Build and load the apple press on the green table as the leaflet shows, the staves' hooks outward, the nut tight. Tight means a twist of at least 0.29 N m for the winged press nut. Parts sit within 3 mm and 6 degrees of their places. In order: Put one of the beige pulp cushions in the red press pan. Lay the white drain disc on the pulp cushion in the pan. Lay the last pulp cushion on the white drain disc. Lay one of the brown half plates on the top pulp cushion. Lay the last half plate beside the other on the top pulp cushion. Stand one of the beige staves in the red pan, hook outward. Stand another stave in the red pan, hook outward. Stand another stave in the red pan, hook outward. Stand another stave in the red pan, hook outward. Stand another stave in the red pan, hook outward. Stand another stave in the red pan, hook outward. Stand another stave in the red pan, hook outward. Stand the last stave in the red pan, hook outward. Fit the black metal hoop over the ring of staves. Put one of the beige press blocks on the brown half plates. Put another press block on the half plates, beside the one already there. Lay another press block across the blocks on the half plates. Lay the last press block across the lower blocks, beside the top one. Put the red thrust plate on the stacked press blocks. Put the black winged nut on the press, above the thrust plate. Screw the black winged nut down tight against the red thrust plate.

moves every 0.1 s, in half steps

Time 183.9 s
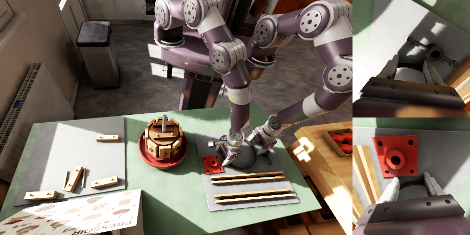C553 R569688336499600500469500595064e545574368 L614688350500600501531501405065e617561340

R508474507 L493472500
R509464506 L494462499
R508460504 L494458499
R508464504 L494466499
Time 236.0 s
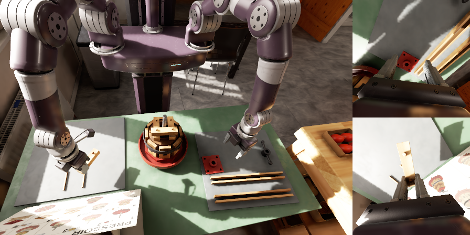C553 R424666310499600499592500461023e432547346 L573661333500600500550500413070e561541362

R565446556502534499500
R565446556502534499500
R565446556502534499500
R568446556503534498500
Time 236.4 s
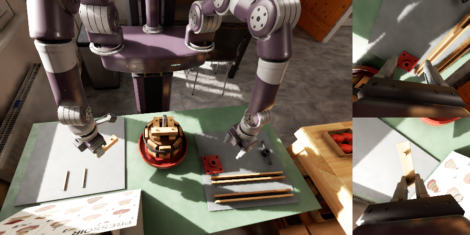C553 R441653323499600499577500437023e441533355 L573661333500600500550500413070e561541362

R569446558503534498500
R569450558502534499500
R570452555502534499500
R572450556502536499500
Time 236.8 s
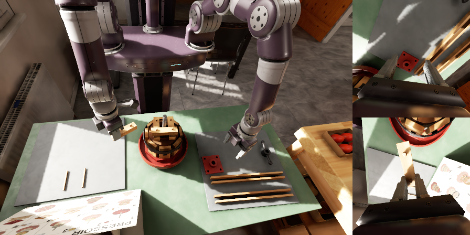C553 R454643334499600500561500421023e450522366 L573661333500600500550500413070e561541362

R574450554502536499500
R580458555500536497500
R584468554500538497500
R580476549503538498500
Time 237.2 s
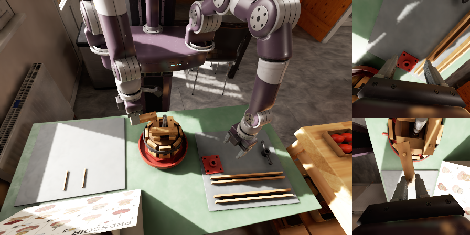C553 R474633347498600499533499406023e458515377 L573661333500600500550500413070e561541362

R574484542503534498500
R565496529502528499500
R552506516500522497500
R532512509500512497500
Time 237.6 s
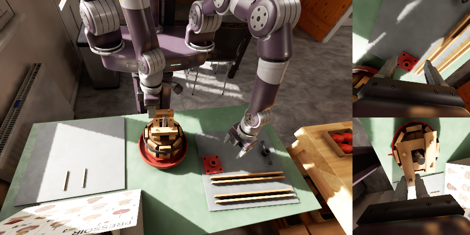C553 R488632353499600500511500401023e465515380 L574661333500600500550500413070e561541362

R512516503500504497500
R501510502
R498502501
hold
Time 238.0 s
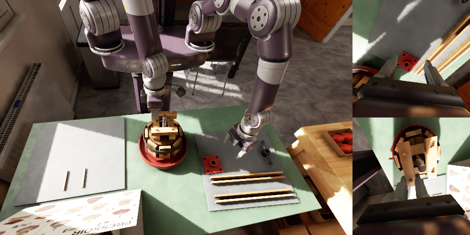C553 R490635353500600500510500400023e467517379 L573661333500600500550500413070e561541362

hold
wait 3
R497498500
hold
hold
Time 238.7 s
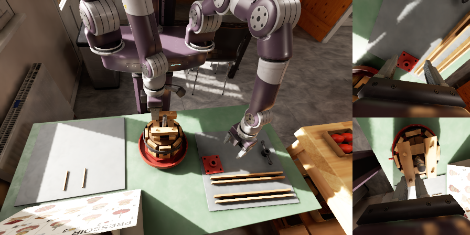C553 R490635353500600500510500400023e467517379 L573661333500600500550500413070e561541362

hold
R497506502
R497512502
R498512501
